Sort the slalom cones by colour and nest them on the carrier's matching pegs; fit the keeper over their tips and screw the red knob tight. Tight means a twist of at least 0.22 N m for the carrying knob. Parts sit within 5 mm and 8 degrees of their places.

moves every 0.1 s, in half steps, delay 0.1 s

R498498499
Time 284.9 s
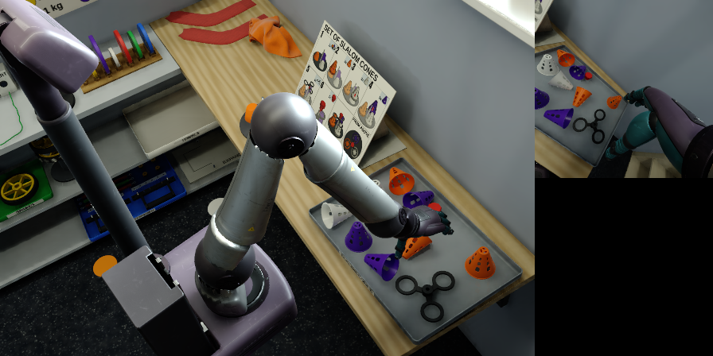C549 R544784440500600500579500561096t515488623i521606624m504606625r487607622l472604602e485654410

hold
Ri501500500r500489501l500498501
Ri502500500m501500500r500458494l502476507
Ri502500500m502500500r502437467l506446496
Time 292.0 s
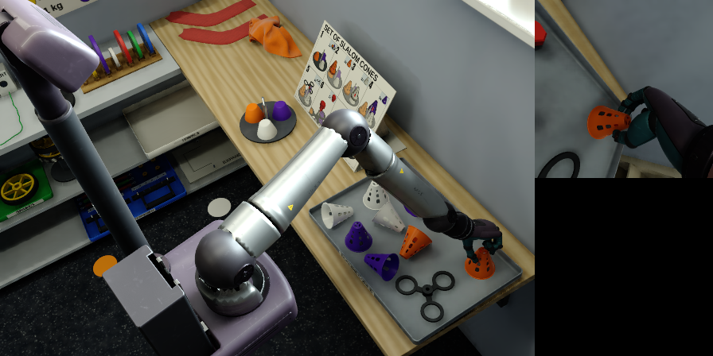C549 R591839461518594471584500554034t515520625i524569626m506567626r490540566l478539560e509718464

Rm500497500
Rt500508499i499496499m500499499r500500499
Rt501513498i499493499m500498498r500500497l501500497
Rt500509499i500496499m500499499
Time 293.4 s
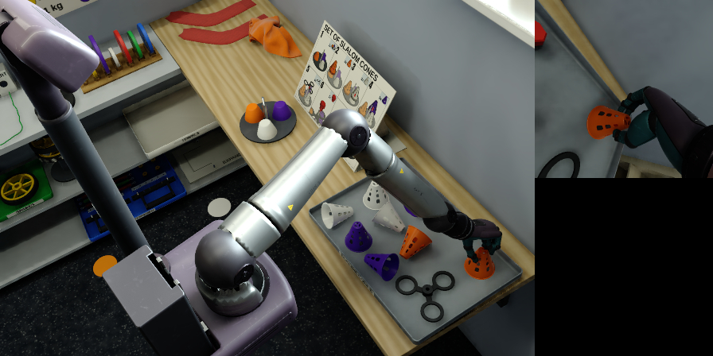C549 R591839461518594471584500554031t515521625i524569626m506566625r490541557l479541552e509718464

R498480499
R497470497r499501499
R497460497t501511498i499493498r499501499
R495450496
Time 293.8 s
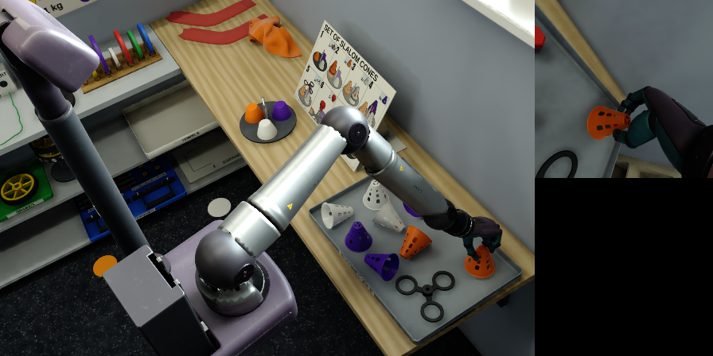C549 R591835461518594471584500554031t515521624i524569626m506566625r490542556l478541551e508714463

R489442498
R480438501t501512498r500501500
R468438509500498500500
R457440515500496500500
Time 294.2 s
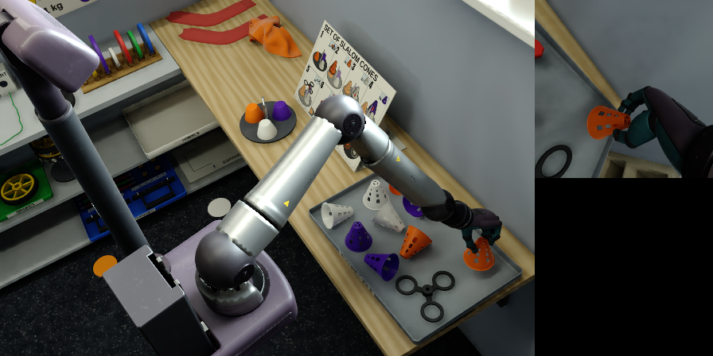C549 R588825461518594471584500554031t515521624i524569625m506566625r490543556l478541551e505704462

R442444524500494500500
R431446530500492500500
R419448535500492500500e424452532
R410450538500492500500
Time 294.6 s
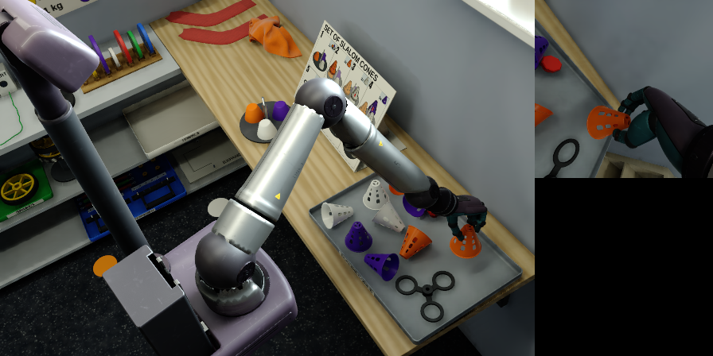C549 R577815466520594472582500558031t515521624i524569625m506566625r490543556l478541551e495694466

R407452538500490500500
R406454540500490500500
R409456540499490502500
R408456541499490502500
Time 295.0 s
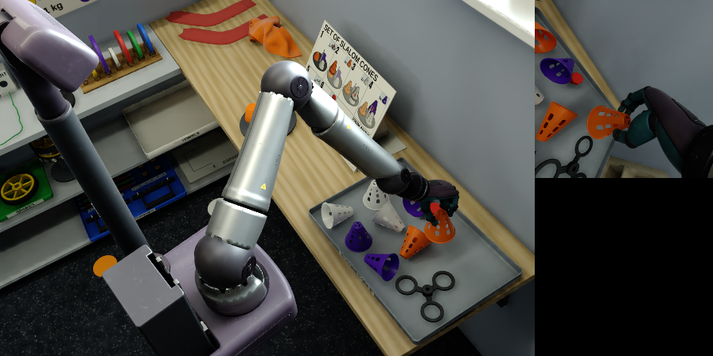C549 R561807474522594474578500562031t515521624i524569625m506566625r490543556l478541551e479686470

R406454543499490502500
R405452541500490500500
R404452543500490500500
R403452540500492500500
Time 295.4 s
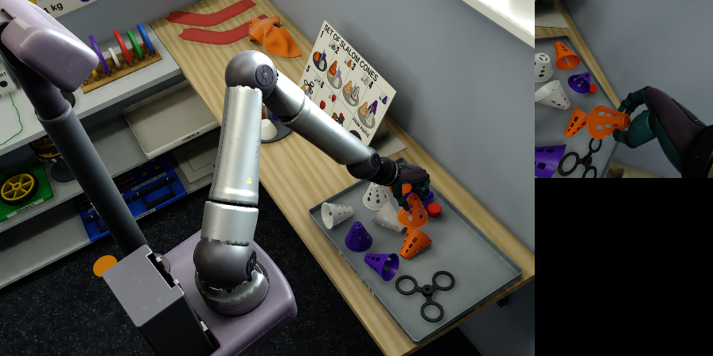C549 R545799482523594475574500567031t515521624i524569625m506566625r490543556l478541551e463678471

R405454541500492500500
R408454541500490500500
R408456541500490500500
R408456541500490500500
